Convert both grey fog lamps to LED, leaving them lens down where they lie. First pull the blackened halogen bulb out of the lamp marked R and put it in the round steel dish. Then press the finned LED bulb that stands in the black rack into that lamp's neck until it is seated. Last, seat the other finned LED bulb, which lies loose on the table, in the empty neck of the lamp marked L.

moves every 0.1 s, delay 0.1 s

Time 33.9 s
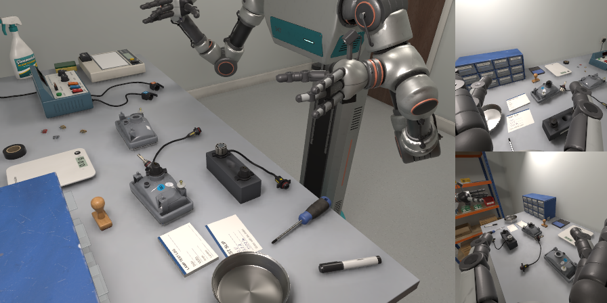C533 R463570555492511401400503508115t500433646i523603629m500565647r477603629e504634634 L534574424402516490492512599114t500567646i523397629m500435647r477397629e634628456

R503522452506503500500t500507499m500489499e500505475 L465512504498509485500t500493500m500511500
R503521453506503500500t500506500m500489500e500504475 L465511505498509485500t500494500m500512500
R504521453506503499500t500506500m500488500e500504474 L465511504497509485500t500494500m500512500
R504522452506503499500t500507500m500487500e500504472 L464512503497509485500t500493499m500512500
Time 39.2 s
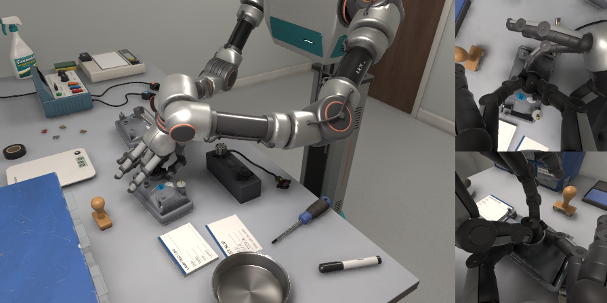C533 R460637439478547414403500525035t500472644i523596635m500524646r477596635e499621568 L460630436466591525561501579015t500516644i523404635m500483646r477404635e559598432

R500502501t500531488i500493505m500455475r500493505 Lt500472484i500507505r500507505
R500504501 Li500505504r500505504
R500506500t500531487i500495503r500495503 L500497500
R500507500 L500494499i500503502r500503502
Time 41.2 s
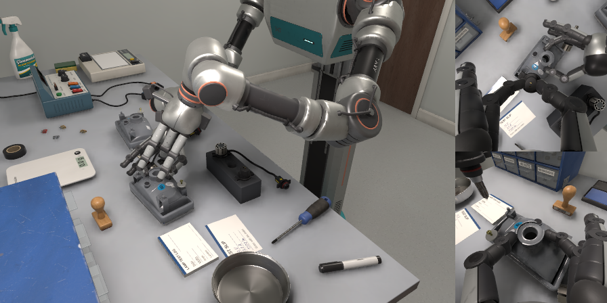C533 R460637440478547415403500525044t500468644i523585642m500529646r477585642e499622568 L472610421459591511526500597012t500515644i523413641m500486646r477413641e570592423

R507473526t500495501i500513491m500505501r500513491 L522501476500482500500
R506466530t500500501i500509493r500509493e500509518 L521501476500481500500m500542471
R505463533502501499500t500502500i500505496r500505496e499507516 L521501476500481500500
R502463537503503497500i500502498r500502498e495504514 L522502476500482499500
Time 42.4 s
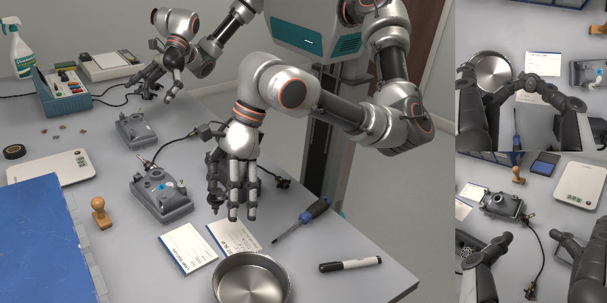C533 R454607493467573440415505553056t500462645i523598633m500536647r477598633e478618593 L500612388465591477444499583012t500515644i523413641m500486646r477413641e595593417

R483486550514511492500e458455528 L521501475499481500500
R483486550514512492500i500504496r500504496e463453529 L521503476500481499500
R483486549513512492500e468452530 L522509474500483499500
R484487546512511492500e475455529 L523518473500485500500
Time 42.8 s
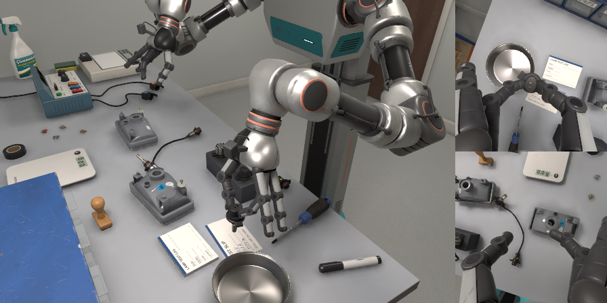C533 R447601515467586460426502568056t500462645i523601630m500536647r477601631e461600606 L510613377473591468423500564012t500515644i523413641m500486646r477413641e599592416

R490492529508507495500e486472517 L521528476500491500500
R497497510 L516532481
L509522489
R500500500501500499500
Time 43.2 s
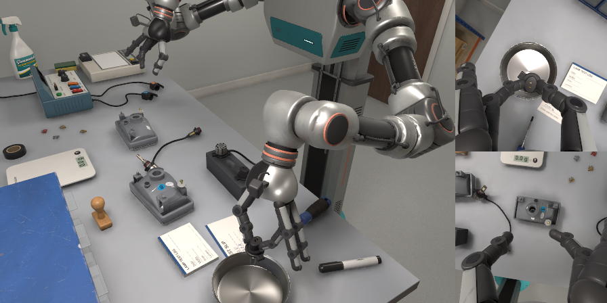C533 R444598526468590471432500574056t500462645i523602629m500536647r477602629e454588614 L518624367477591466416500555012t500515644i523413641m500486646r477413641e605594416

R499500501
L500499501499499500500
hold
L500501500
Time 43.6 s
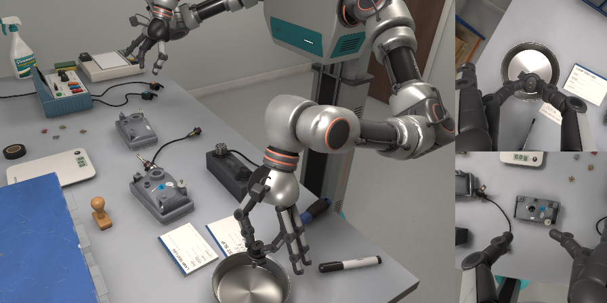C533 R444598526469591471432500574056t500462645i523602629m500536647r477602629e454588614 L518625367477591464416500554012t500515644i523413641m500486646r477413641e606594417

hold
hold
L500499501
R501499500 L500499501
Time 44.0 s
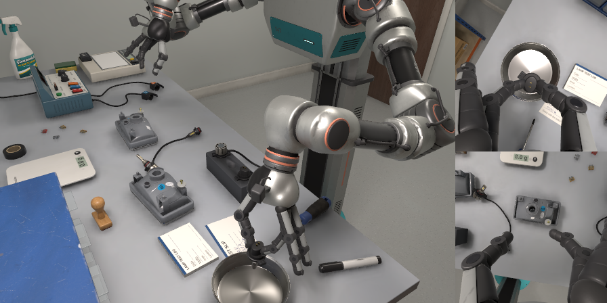C533 R444598526469591471432500574056t500462645i523602629m500536647r477602629e454588614 L518625367477591464416500554012t500515644i523413641m500486646r477413641e606594417

hold
hold
hold
L499509499504500498500t500477488m500536478
L499519498507500496500t500483492i500501501m500528485r500501501
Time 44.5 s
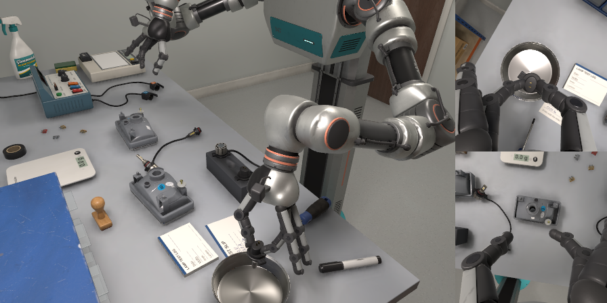C533 R444598526469591471432500574056t500462645i523602629m500536647r477602629e454587614 L518625367477591464416500554012t500515644i523413641m500486646r477413641e606594417

L498524497507500495500t500488495m500521491
L498523496507500495500t500491496i500500499m500517493r500500499
L497518494505500497500t500492498i500499499m500514495r500499499
L495513492503500498500t500494498m500511496
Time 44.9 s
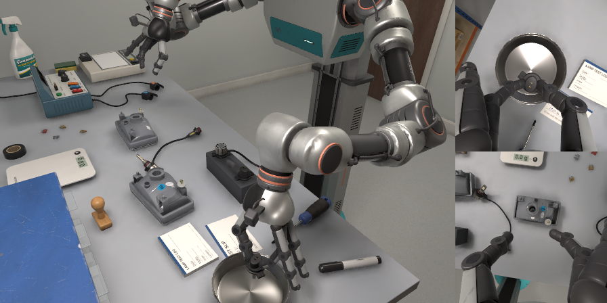C533 R444598526469591472432500574056t500462645i523602629m500536647r477602629e454587614 L517634366483595474416500554013t500516644i523414642m500485646r477414642e600595417

L494510490t500494498m500509496
L493512490t500495498i500495497m500508497
L494514490t500496499r500495497
L495516491t500497499i500495496m500508498r500494496
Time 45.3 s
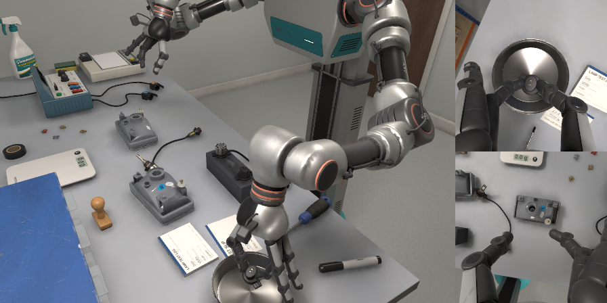C533 R444598526469591471432500574056t500462645i523602629m500536647r477602629e454587614 L515637362485596477416500554014t500516644i523416643m500484646r477416643e594594417

L495510491499500501500i500496497r500494496
L496508494498500501500m500507498r500495497
L496509494i500495497e493504504
L496510494t500497499i500496497m500505498
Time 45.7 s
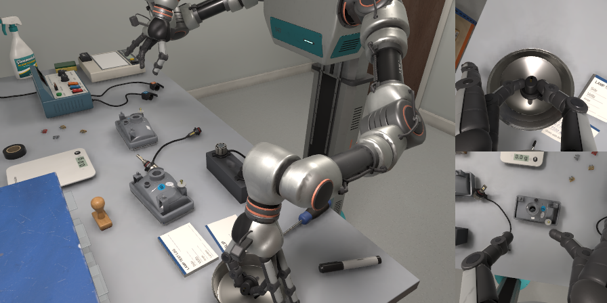C533 R444598526469591471432500574056t500462645i523602629m500536647r477602629e454587614 L513644358485596476416500554015t500517644i523414642m500484646r477411640e590595419

L497507496t500499500i500499499m500502500r500501501
L499503499499500500500t500501500i500501501m500499500r500503502
Lt500501500m500498500
Lt500502500m500498500
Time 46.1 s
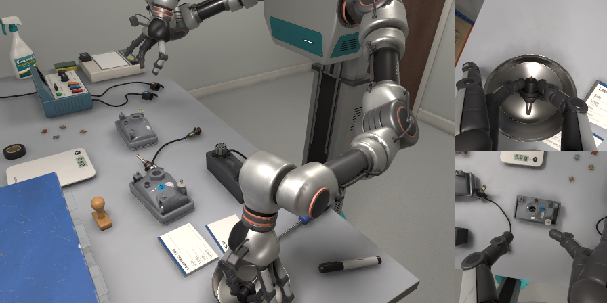C533 R444598526469591472432500574056t500462645i523602629m500536647r477602629e454587614 L512646357485596476416500555017t500518644i523415643m500483647r477412640e589596419

L500500500t500503500m500498500
Lt500504500i500499499m500496500r500499500
Lt500502500
Lt500501500
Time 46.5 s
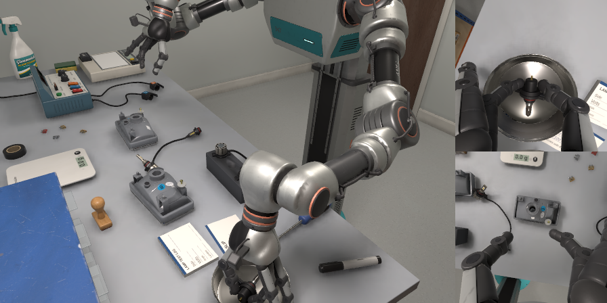C533 R444598526469591471432500574056t500462645i523602629m500536647r477602629e454587614 L512646357485596476416500555023t500521644i523414642m500480647r477412641e589596419

Li500500501
Lt500501500i500492495r500492495
Lt500502500i500489492r500489492
Li500493495r500490492
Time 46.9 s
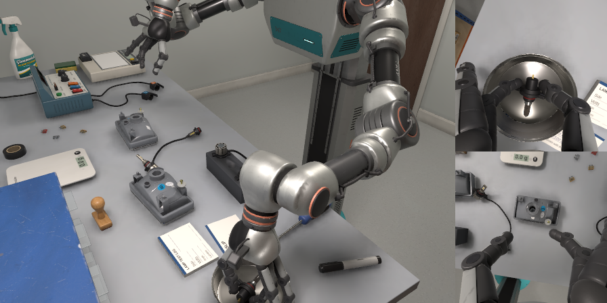C533 R444598526469591471432500574056t500462645i523602629m500536647r477602629e454587614 L512646357484596476416500554025t500521644i523411640m500479647r477410639e589596419

Li500494495r500492494
Li500494495
Li500496497r500497497
L500497500t500503500i500496497m500497500r500498498
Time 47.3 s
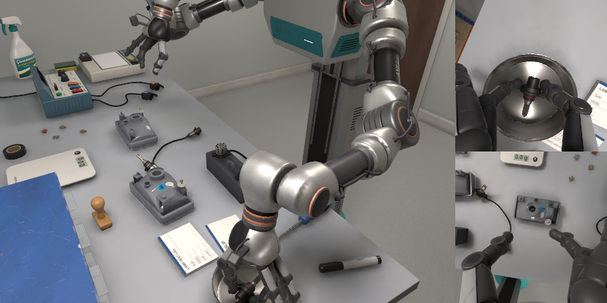C533 R444598526469591471432500574056t500462645i523602629m500536647r477602629e454587614 L512646357484596476416500554027t500523644i523402633m500479647r477399631e589596419

L500482500t500509500i500497497m500491500
L500465501t500510500m500490500
L500459507500502501500i500497497
L499462517500505501500
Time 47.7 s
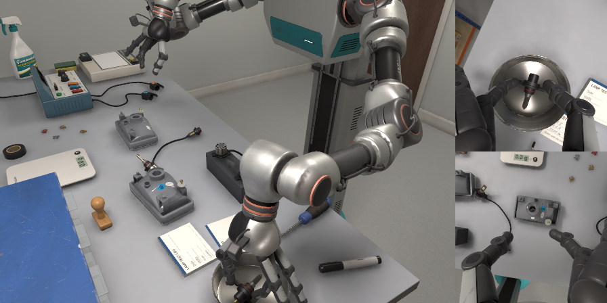C533 R444598526469591472432500574056t500462645i523602629m500536647r477602629e454587614 L512638357484596475416500554040t500529645i523400632m500472647r477398629e590593417

L498473531500509500500i500497497e512502499
L496484543500513500500e515509503
L496492549500515501500e516510504
L496494550501516501500i500497498e515509504
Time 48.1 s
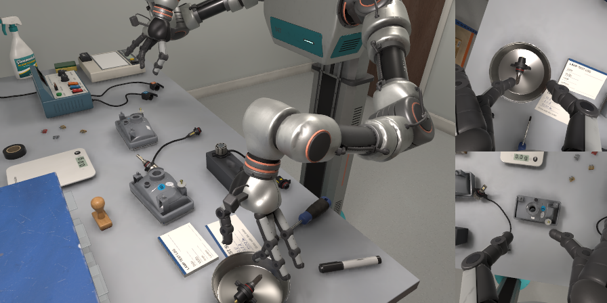C533 R444598526469591471432500574056t500462645i523602629m500536647r477602629e454587614 L510625372479595477426500567047t500533645i523401632m500468647r477398629e597594417

L496495551501516501500
L495495551501516501500i500496497
L495495551500515501500
L495495551500515501500e502507504
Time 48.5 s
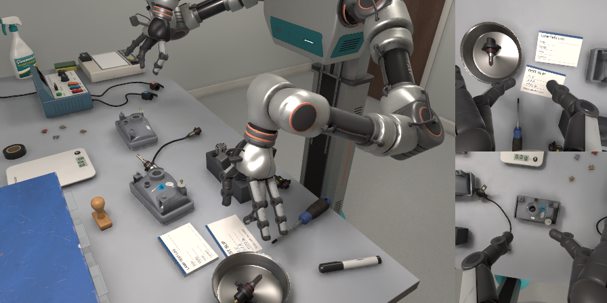C533 R444598526469591471432500574056t500462645i523602629m500536647r477602629e454587614 L509623392473595481441499581048t500533645i523398630m500468647r477398629e601596418

L495495551501516501500e499508505
L495495551501516500500e496508505
L495495551501516500500e494507504
L495495551500516501500e492507504
